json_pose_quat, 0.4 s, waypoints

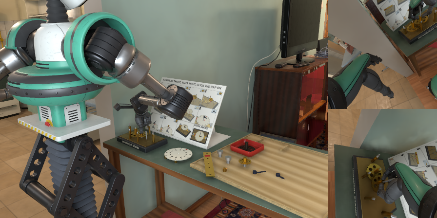R 412 110 873, 6 -4 -100, 67 74 1, 3, tips 18 33 107, 18 57 108, 7 45 62, -10 43 56, -22 42 51. L 229 381 942, 0 1 -100, -100 0 0, 96, tips 15 12 123, 21 -106 124, 4 -106 125, -13 -107 122, -28 -104 102. Base. Camera -470 -890 1390, 69 66 -29, 68 -73 -5
{"right": {"position": [0.412, 0.110, 0.873], "rotation": [0.034, 0.361, 0.932, -0.010], "gripper": 0.003, "thumb": [0.018, 0.033, 0.107], "index": [0.018, 0.057, 0.108], "middle": [0.007, 0.045, 0.062], "ring": [-0.010, 0.043, 0.056], "little": [-0.022, 0.042, 0.051]}, "left": {"position": [0.229, 0.381, 0.942], "rotation": [0.002, -0.708, 0.706, 0.002], "gripper": 0.096, "thumb": [0.015, 0.012, 0.123], "index": [0.021, -0.106, 0.124], "middle": [0.004, -0.106, 0.125], "ring": [-0.013, -0.107, 0.122], "little": [-0.028, -0.104, 0.102]}, "base": [0.000, 0.000, 0.000]}

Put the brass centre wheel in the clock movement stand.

{"right": {"rotation": [0.039, 0.361, 0.932, -0.014], "gripper": 0.006, "thumb": [0.018, 0.031, 0.107], "index": [0.018, 0.058, 0.108], "little": [-0.021, 0.041, 0.051]}, "left": {"position": [0.229, 0.381, 0.941]}}
